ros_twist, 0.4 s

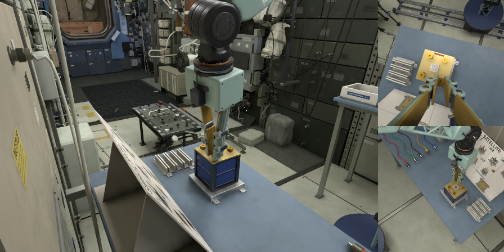R 899 -243 976, -14 -12 -98, -15 98 -10, 16. Camera 1262 250 1327, -45 -79 -42, -87 50 -1

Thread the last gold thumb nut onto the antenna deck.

twist: {linear: {x: 0.000, y: 0.000, z: 0.000}, angular: {x: -0.01, y: 0.00, z: -0.11}}
gripper: {position: 0.012}
